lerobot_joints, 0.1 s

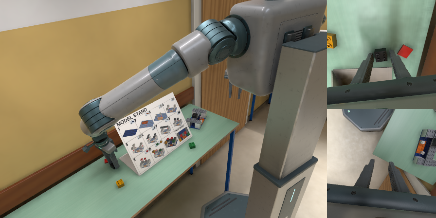R joints 48 48 -81 137 54 -94 141, 362 -199 209, 0 0 -100, 83 56 0, 39. L joints 25 66 -63 74 -96 48 112, 446 580 20, 5 -13 -99, 94 34 0, 46. Torso joints 915. Base. Camera -449 701 853, 76 -39 -52, -49 -87 -8
{"right_j1.pos": 47.7, "right_j2.pos": 47.6, "right_j3.pos": -81.0, "right_j4.pos": 136.6, "right_j5.pos": 53.9, "right_j6.pos": -94.1, "right_j7.pos": 141.2, "right_grip.pos": 31, "left_j1.pos": 25.5, "left_j2.pos": 65.8, "left_j3.pos": -63.1, "left_j4.pos": 74.5, "left_j5.pos": -96.2, "left_j6.pos": 48.2, "left_j7.pos": 112.0, "left_grip.pos": 36, "t1.pos": 914.7, "forward.pos": 0.0, "left.pos": 0.0, "turn_left.pos": 0.0}

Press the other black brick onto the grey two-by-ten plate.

{"right_j1.pos": 47.7, "right_j2.pos": 47.6, "right_j3.pos": -81.0, "right_j4.pos": 136.6, "right_j5.pos": 53.9, "right_j6.pos": -94.1, "right_j7.pos": 141.2, "right_grip.pos": 30, "left_j1.pos": 25.6, "left_j2.pos": 65.8, "left_j3.pos": -63.1, "left_j4.pos": 74.5, "left_j5.pos": -96.0, "left_j6.pos": 48.4, "left_j7.pos": 111.4, "left_grip.pos": 4, "t1.pos": 914.7, "forward.pos": 0.1, "left.pos": -0.1, "turn_left.pos": 0.0}
